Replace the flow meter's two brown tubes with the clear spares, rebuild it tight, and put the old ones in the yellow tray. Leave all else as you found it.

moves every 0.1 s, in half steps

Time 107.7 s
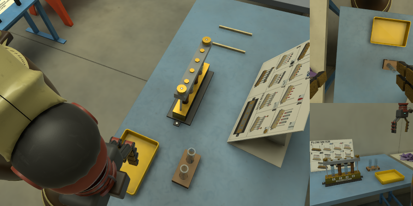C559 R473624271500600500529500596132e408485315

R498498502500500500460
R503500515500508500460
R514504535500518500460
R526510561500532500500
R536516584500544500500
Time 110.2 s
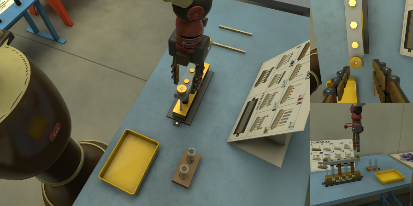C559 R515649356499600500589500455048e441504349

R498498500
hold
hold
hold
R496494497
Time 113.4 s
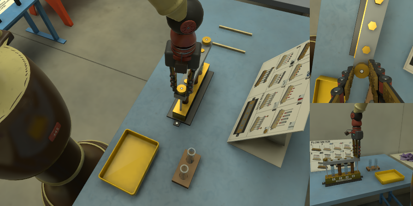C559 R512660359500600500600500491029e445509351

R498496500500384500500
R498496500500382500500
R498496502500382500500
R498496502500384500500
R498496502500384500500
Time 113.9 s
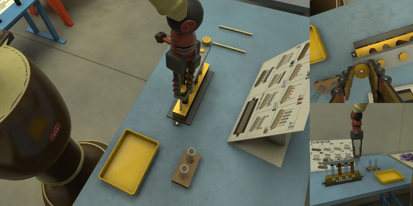C559 R512660359500600500558500582029e445509351

R498496502500384500500
R496496501500382500500
R496496501500382500500
R496496501500384500500
R496496501500384500500
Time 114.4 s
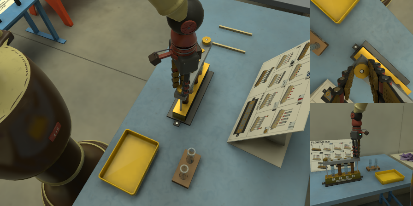C559 R512660359500600500459500591029e445509351

R496496501498384500500
R496496501498382500500
R496496501500382500500
R494496501500384500500
R494496499500384500500
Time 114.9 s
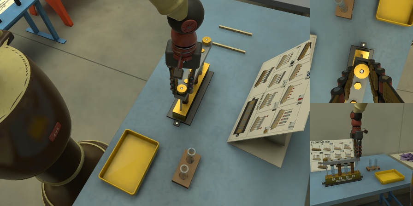C559 R512660359500600500400500510029e445509351

R494494499500384500500
R494494499500384500500
R496494499500382500500
R496494499500382500500
R496494499500384500500
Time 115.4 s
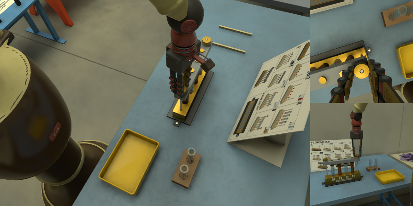C559 R512660359500600500441500419029e444509351

R496494499500392500514
R496494499500430500513
R496496497500472500500
hold
hold
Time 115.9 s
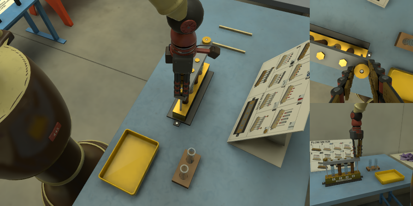C559 R512660359500600500490500401029e444509351

hold
R498496500
R498496500
R498496500500506500500
R496496497500546500500
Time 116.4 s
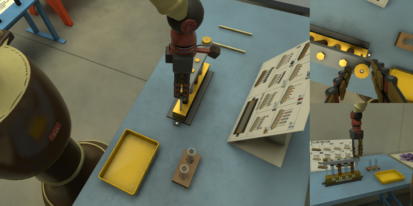C559 R512660359500600500489500401042e445509351

R496496497500588500500
R496496497500612498500
R498496500500616498500
R498496500500616500500
R498496500502616500500
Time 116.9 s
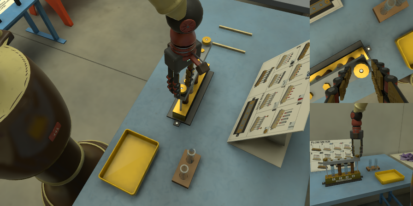C559 R512659359500600500420500441042e444509351

R498498498502618500500
R496498497500618500500
R496496497500616500500
R496496499500616500500
R496496499500616500500
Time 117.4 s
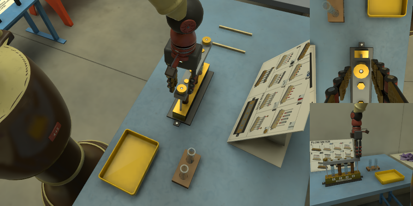C559 R512660359500600500413500549042e444509351

R498496500500616500500
R498496498502616500500
R498496498502618500500
R496496497500618500500
R496496499500616500500
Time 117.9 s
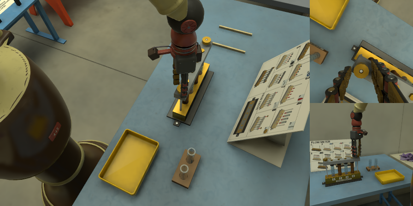C559 R512660359500600500499500600042e445509351

R496496499500616500500
R496496499500616500500
R498496500500616500500
R498496498500616498500
R496496497500618498500
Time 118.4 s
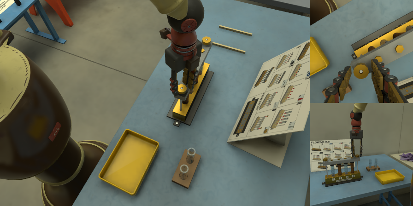C559 R512659359500600499586500552042e444509351

R496496497502618500500
R496496499502616500500
R498498500500616500500
R496498499500616500500
R496496499500616498481
